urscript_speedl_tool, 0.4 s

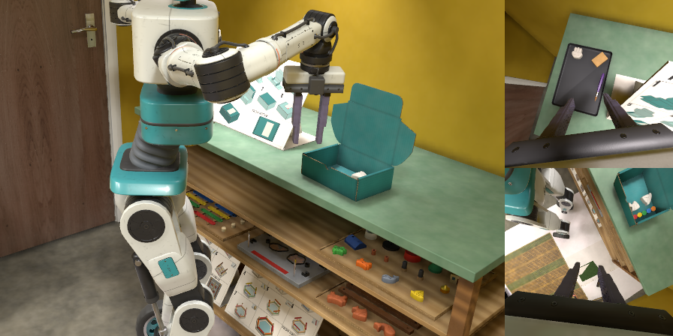R 145 462 1250, -1 100 9, 100 0 10, 43. L -153 552 2226, 10 96 25, 90 2 -43, 70. Base. Camera 722, 2 40 92, 100 -4 0

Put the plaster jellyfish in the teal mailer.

speedl(in_tool([0.000, 0.000, 0.000, 0.00, 0.00, 0.00]), a=5) # right
rq_move(168) # right
speedl(in_tool([0.217, -0.044, 0.180, 0.04, 0.32, -0.19]), a=5) # left
rq_move(115) # left
set_base([0.000, 0.000, 0.000])
